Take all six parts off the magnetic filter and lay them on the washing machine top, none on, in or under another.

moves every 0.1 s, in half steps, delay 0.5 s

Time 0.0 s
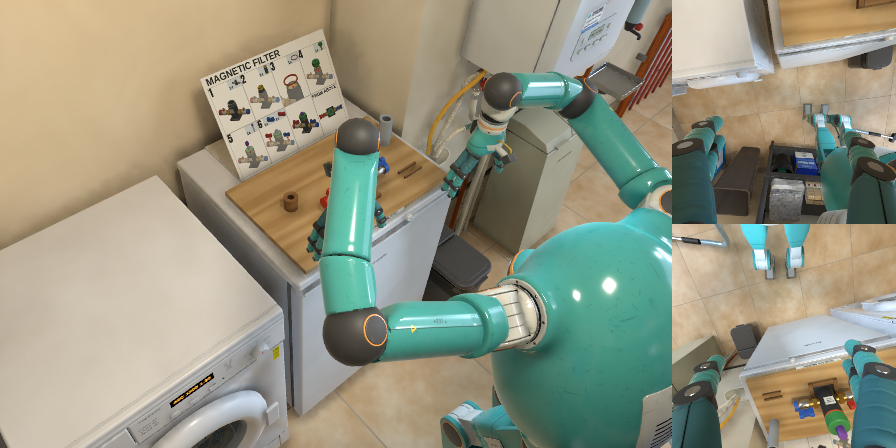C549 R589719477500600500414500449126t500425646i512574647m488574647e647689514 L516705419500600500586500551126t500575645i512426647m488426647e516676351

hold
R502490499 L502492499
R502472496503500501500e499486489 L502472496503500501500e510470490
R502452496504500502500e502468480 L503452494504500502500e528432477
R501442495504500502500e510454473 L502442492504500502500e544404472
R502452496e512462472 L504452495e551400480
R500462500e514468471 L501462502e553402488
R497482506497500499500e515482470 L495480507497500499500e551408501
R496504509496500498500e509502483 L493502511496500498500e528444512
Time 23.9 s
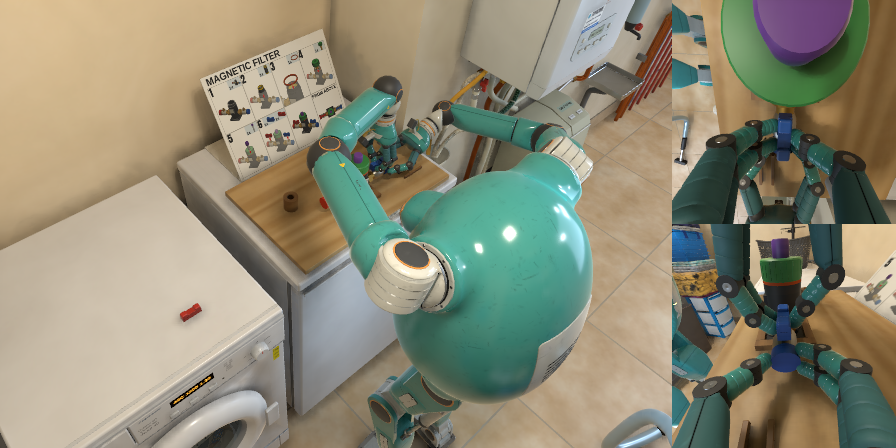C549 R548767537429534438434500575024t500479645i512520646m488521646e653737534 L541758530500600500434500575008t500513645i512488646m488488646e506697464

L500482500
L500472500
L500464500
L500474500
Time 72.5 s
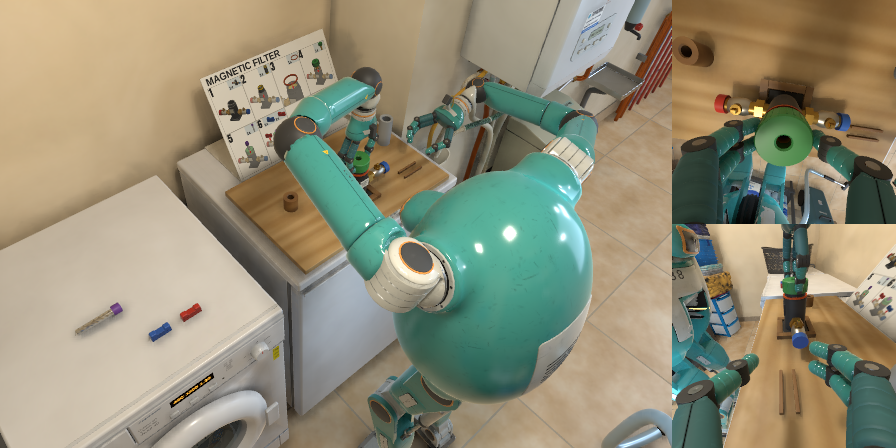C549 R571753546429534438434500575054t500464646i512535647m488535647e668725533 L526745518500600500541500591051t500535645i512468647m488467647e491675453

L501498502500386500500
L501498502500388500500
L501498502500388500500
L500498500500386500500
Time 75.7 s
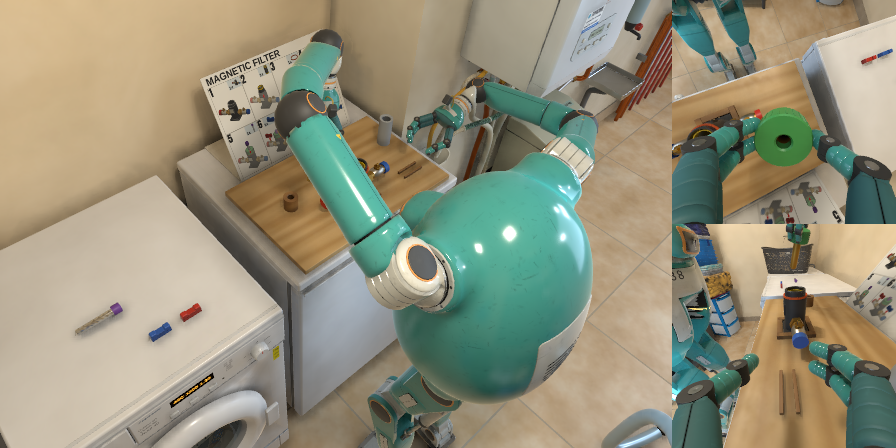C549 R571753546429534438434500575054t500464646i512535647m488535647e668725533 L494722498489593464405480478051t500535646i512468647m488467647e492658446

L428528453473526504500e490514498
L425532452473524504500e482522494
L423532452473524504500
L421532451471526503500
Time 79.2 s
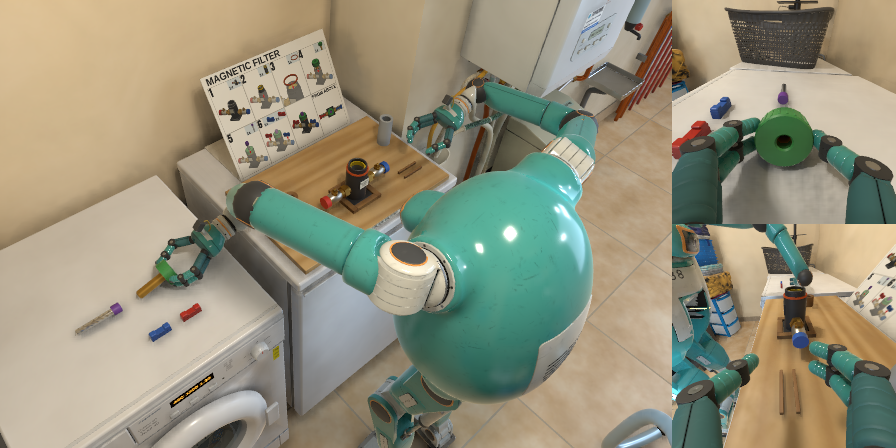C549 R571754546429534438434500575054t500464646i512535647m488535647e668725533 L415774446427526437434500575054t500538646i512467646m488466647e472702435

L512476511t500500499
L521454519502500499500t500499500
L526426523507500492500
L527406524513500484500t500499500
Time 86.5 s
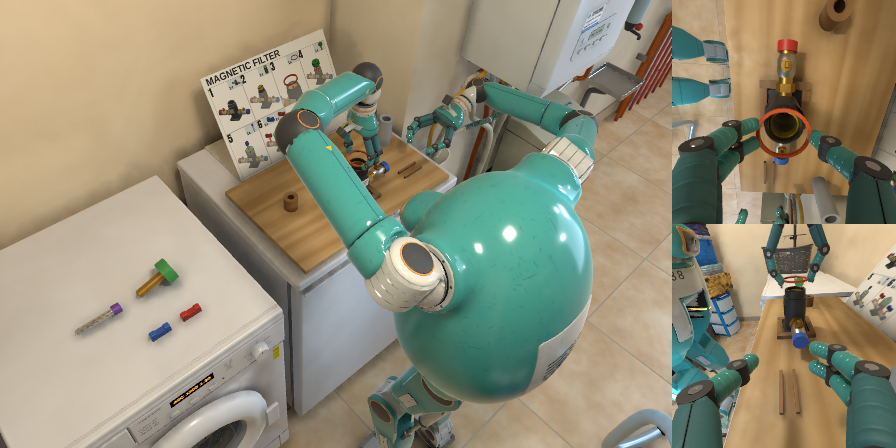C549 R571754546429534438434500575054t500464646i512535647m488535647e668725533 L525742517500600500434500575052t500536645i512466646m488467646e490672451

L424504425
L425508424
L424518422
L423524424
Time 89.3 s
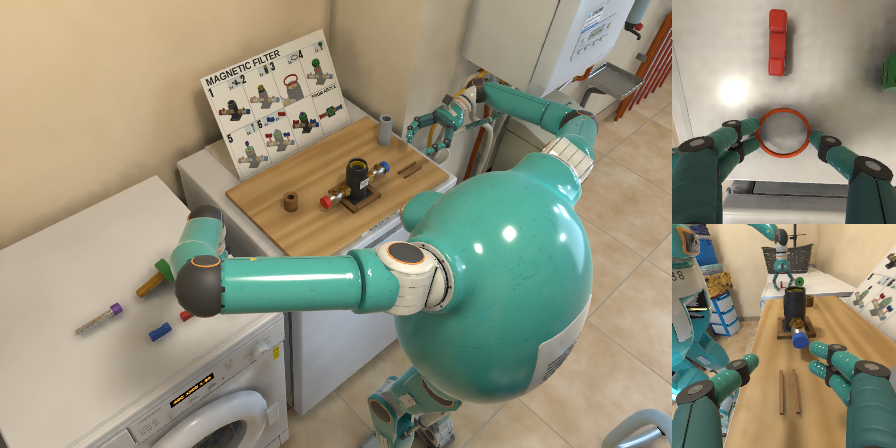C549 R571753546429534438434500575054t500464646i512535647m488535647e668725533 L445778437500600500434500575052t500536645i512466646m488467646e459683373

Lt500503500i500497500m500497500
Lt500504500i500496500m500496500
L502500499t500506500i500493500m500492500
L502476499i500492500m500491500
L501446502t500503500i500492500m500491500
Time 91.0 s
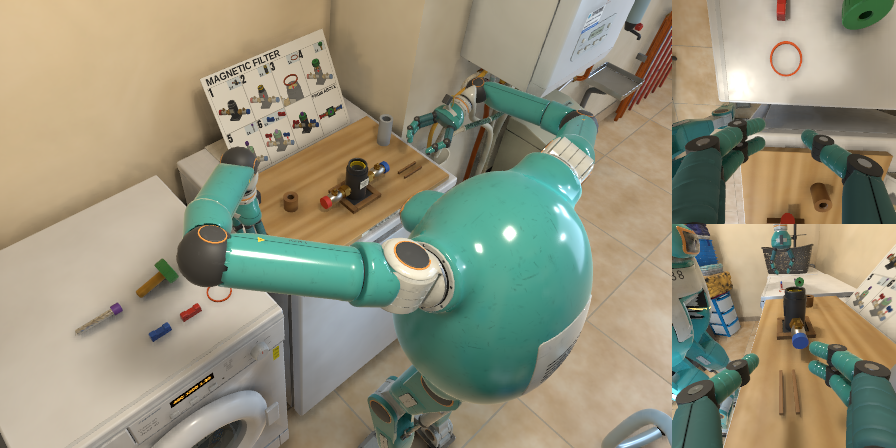C549 R571753546429534438434500575054t500464646i512535647m488535647e668725533 L466750456499600500434499575031t500524646i512475646m488475646e460672384

L581478571t500498500i500501500m500501500e525488588
L581474571t500497499i500502500m500502500e531486586
L581474571t500501500i500499500m500499500e538486585
L578480571t500502501i500500501m500500501e542492584
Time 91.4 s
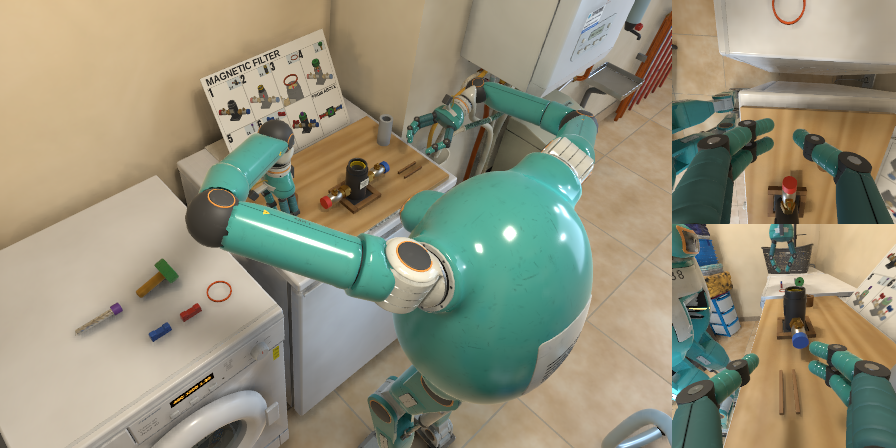C549 R571753546429534438434500575054t500464646i512535647m488535647e668725533 L485744474499600500434500575017t500517645i512483646m488483646e462669402

L578482571t500503501e547494580
L574492566e551498575
L565500558
L557504551
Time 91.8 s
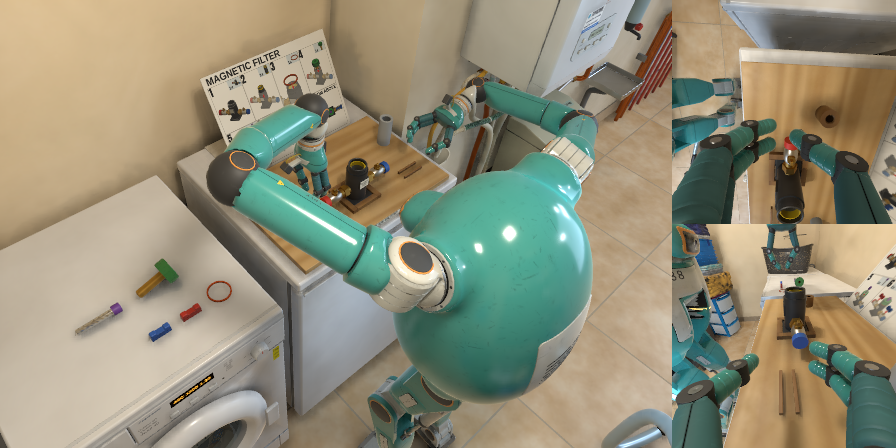C549 R571754546429534438434500575054t500464646i512535647m488535647e668725533 L500739487500600500434500575013t500514644i512484646m488484646e469666421

L553512547
L551514546
L545514543
L539514535
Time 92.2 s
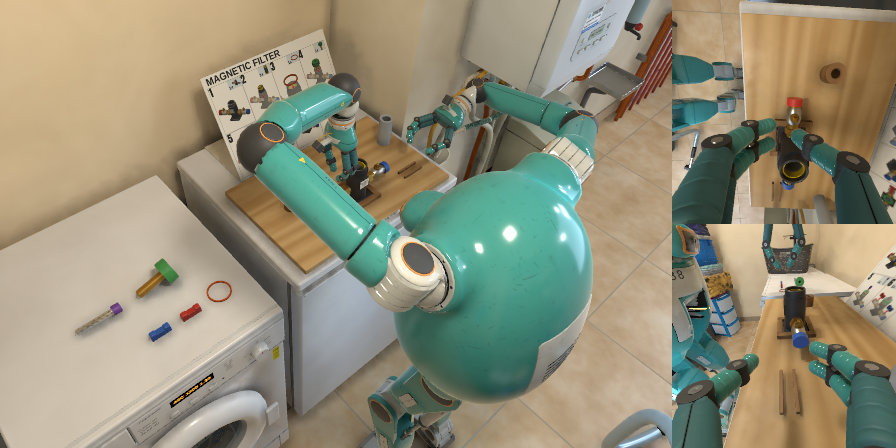C549 R571753546429534438434500575054t500464646i512535647m488535647e668725533 L516737502499600500434500575016t500517645i512484647m488484647e480666438

L524510520
hold
hold
hold
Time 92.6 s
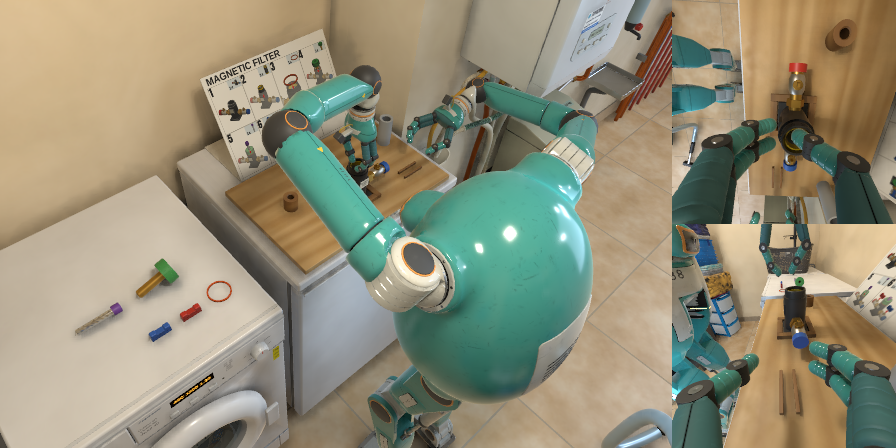C549 R571753546429534438434500575054t500464646i512535647m488535647e668725533 L528740512500600500434500575016t500517645i512484647m488484647e489669449

L500518500
L502536499500498500500
L502540499
L500530500
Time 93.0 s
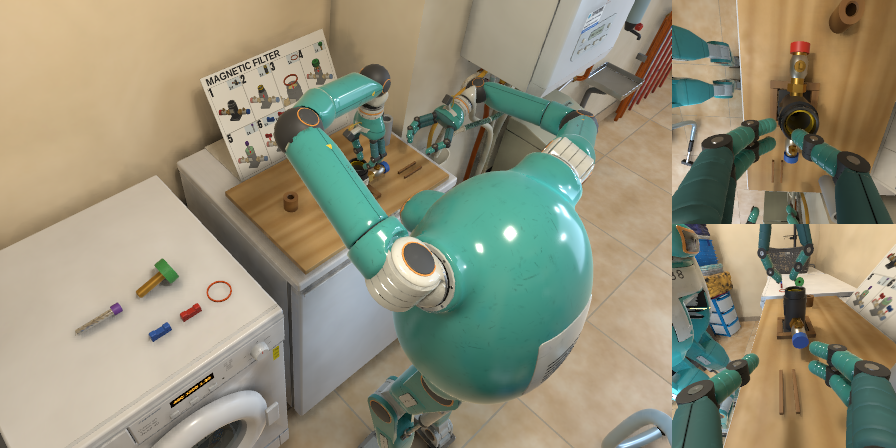C549 R571753546429534438434500575054t500464646i512535647m488535647e668725533 L530741514500600500434500575016t500517645i512484647m488484647e491670451

L500526500
L500524500
L500516500
L500506500
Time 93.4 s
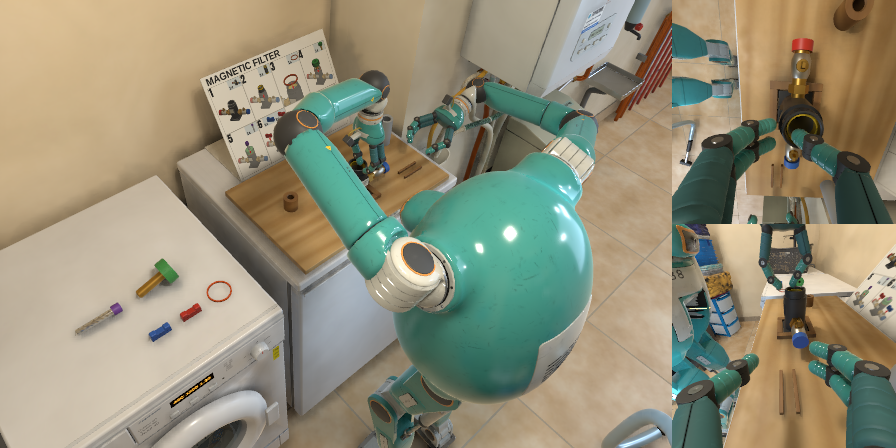C549 R571754546429534438434500575054t500464646i512535647m488535647e668725533 L530746514500600500433500574016t500517645i512484647m488484647e491672452

hold
Lt500496500i500505499m500505499
Lt500495500i500506499m500506499
Li500506500m500506500
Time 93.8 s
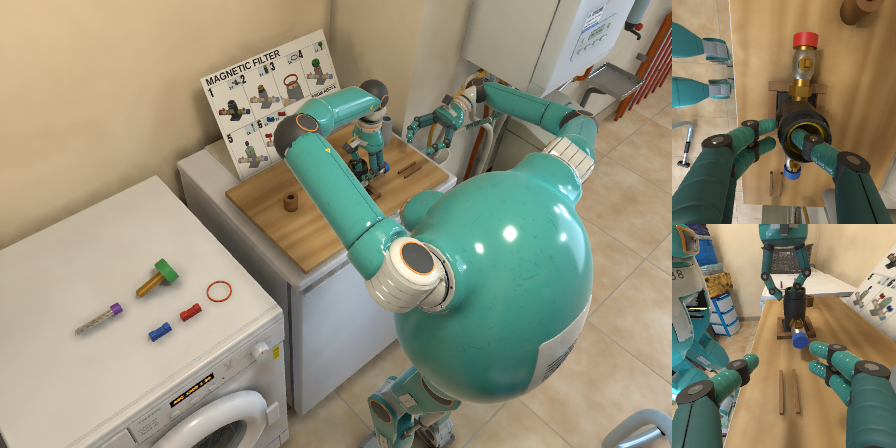C549 R571753546429534438434500575054t500464646i512535647m488535647e668725533 L530751514500600500433500574016t500517645i512484647m488484647e491675453

Lt500495500i500505500m500505500
Lt500495500i500505500m500505500
Lt500499500i500501500m500501500
Lt500497498i500503498m500503498
Lt500493496i500506497m500506497
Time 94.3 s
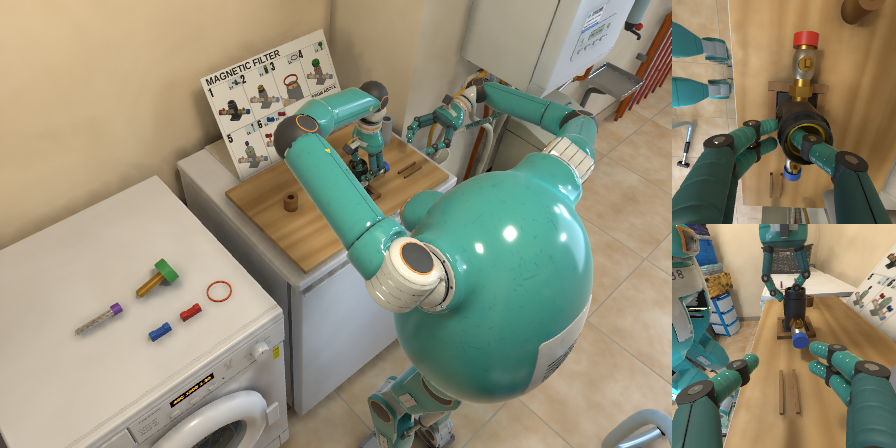C549 R571753546429534438434500575054t500464646i512535647m488535647e668725533 L530751514500600500433500574008t500513645i512488646m488488646e491675453

Lt500489495i500509496m500509496
Lt500490496
hold
Lt500491496
L503494497
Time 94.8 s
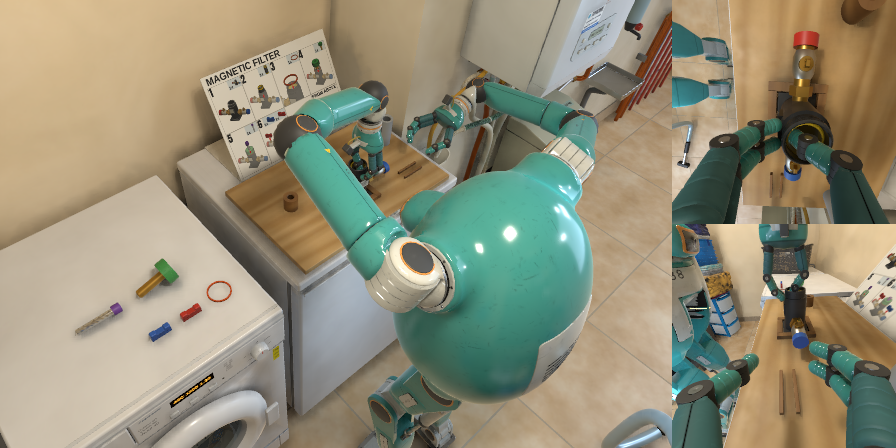C549 R571754546429534438434500575054t500464646i512535647m488535647e668725533 L530751514500600500433500574003t500511645i512490647m488490646e491675453

L503490495
L505486496
L503482497i500507497m500507497
L502484499t500489495
L502482499i500504499m500504499
L500482500
L500480500i500505498m500505498
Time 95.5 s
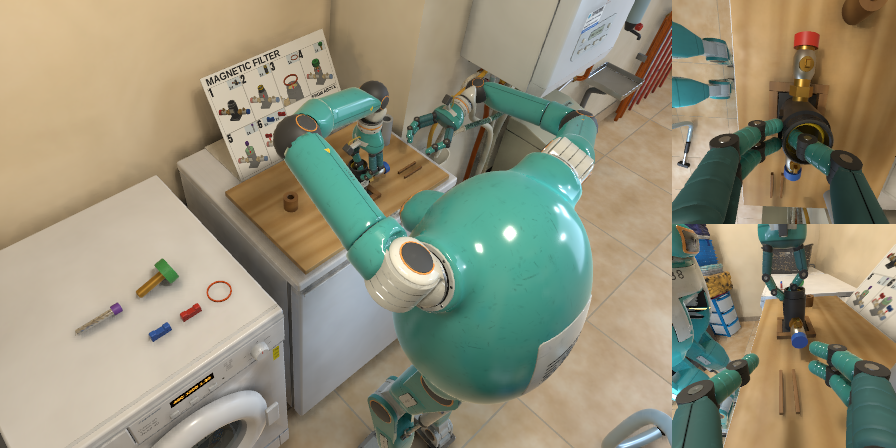C549 R571754547429534438434500575054t500464646i512535647m488535647e668725533 L530750513500600500433499574001t500511645i512492646m488492646e491674452

L498482501i500506498m500506498
L497486503
L497490503
L498496501
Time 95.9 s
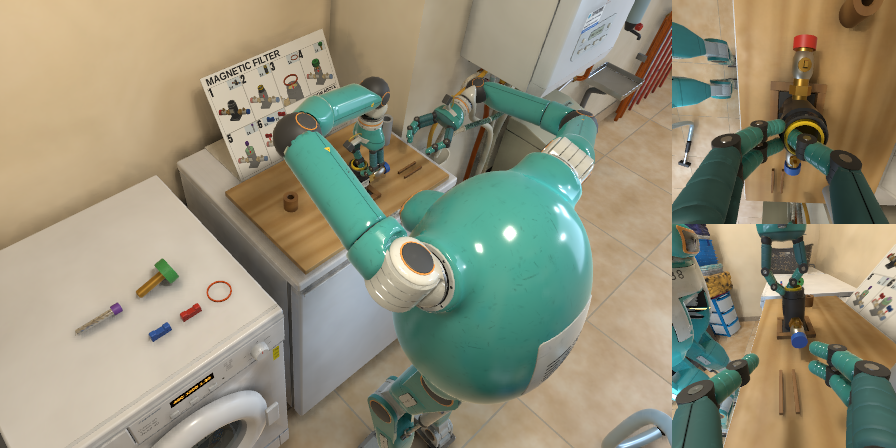C549 R571753546429534438434500575054t500464646i512535647m488535647e668725533 L531747513500600500433500574000t500509645i512493646m488493646e491672452

Li500505498
hold
L500496500
L498472501
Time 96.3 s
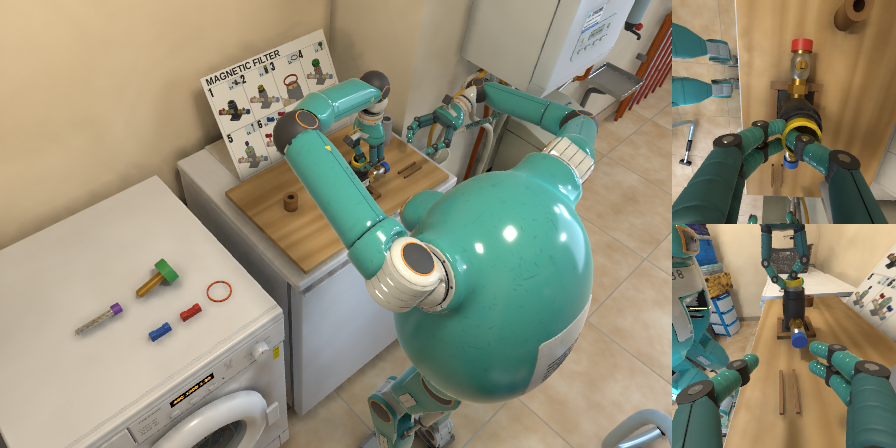C549 R571754546429534438434500575054t500464646i512535647m488535647e668725533 L530744514500600500433500574000t500508644i512494646m488494646e491671451

L500444503
L500428503
L496424498
L484432487
L466444471
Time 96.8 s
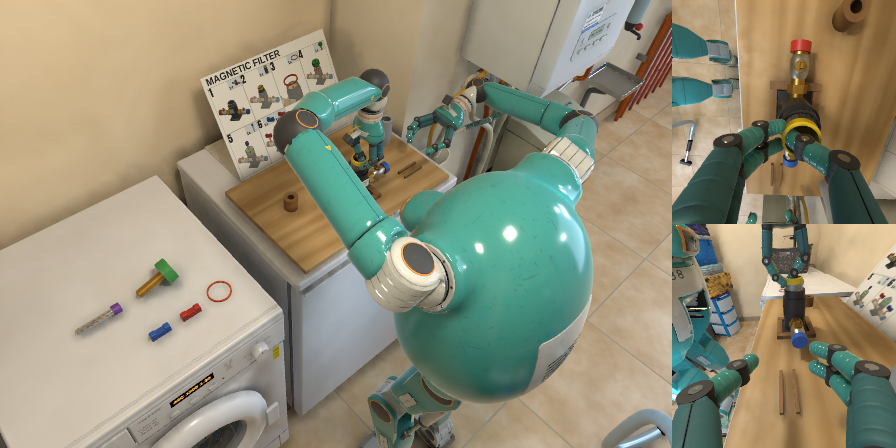C549 R571754546429534438434500575054t500464646i512535647m488535647e668725533 L530741514500600500433500574000t500507644i512494646m488494646e491670451

L446464449
L427482433
L416496429
L413500431e442496419
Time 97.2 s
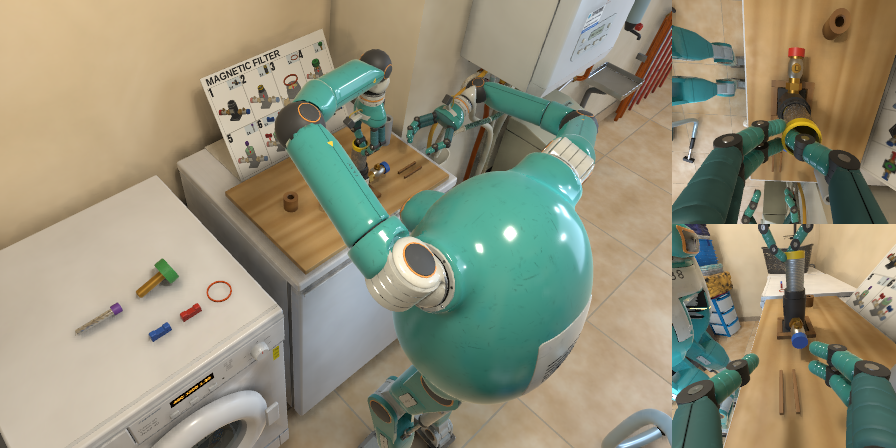C549 R571753546429534438434500575054t500464646i512535647m488535647e668725533 L529727514500600501433499574000t500507644i512494646m488494646e492663448

L413506434e447500419
L411512438e453510423
L407518442e459516425
L407522446e465516425
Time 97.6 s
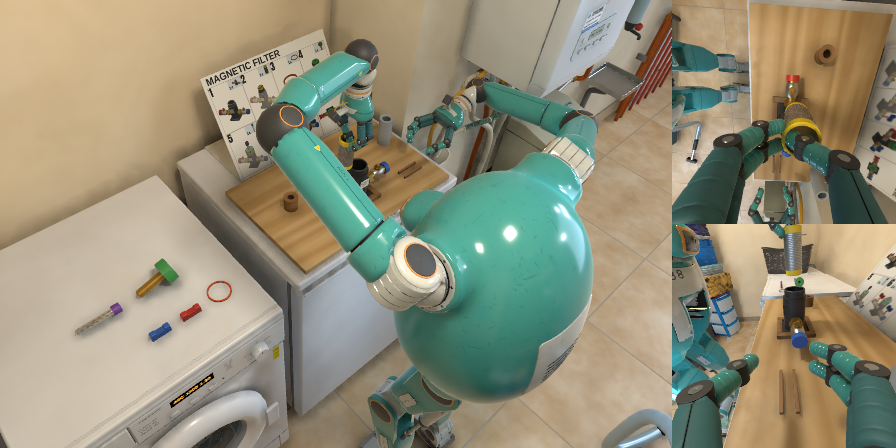C549 R571753546429534438434500575054t500464646i512535647m488535647e668725533 L517721502500600501433499574000t500507644i512494646m488494646e479660434

L407526446
L406528445
L405522446
L406524448
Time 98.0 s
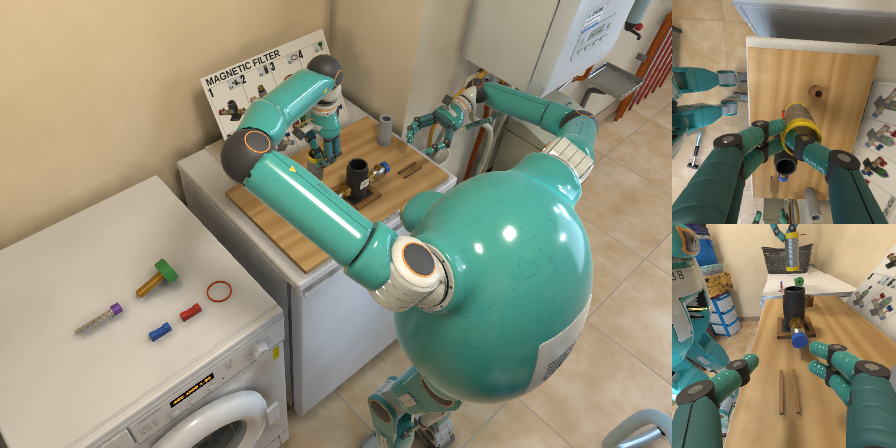C549 R571753546429534439434500576054t500464646i512535647m488535647e668725533 L495723487500600501433499574000t500507644i512494646m488494646e469661417

L406526448
L406524448
L406524448
L407524446e497512458
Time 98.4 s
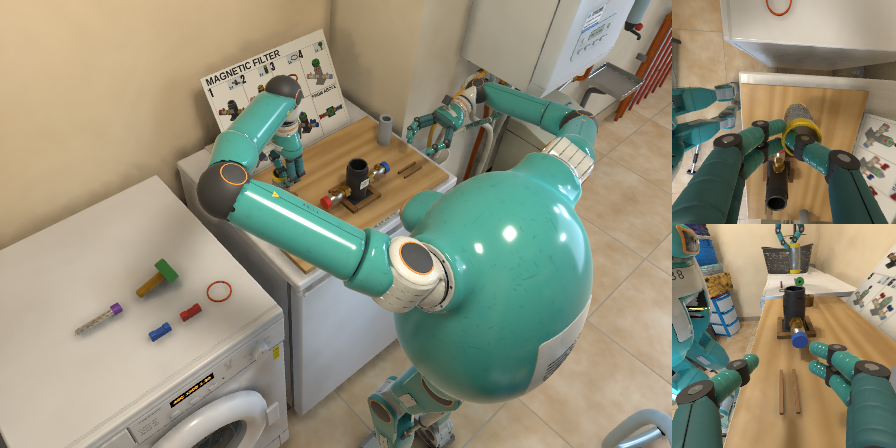C549 R571753546429534438434500576054t500464646i512535647m488535647e668725533 L474729475500600501433500574000t500507644i512494646m488494646e463666401

L409526448e498510466
L411528451500500500500
L432544460
L450552471
